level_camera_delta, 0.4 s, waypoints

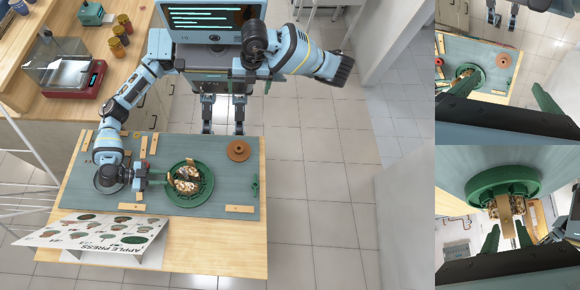R -257 928 329, 90 42 9, -11 1 99, 34. L 78 655 545, 0 100 0, 100 0 -8, 110. Base. Camera 1051, -4 89 45, 100 4 0

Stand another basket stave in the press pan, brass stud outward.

R452428516534514525500 L500500500 B500500500
